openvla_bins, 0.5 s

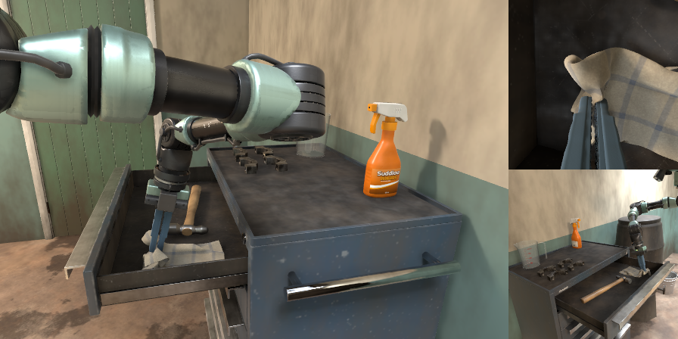R -205 160 679, -26 94 24, 93 18 31, 3. Camera 405, 2 -95 -30

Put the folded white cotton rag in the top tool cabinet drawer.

127 143 133 138 140 93 0
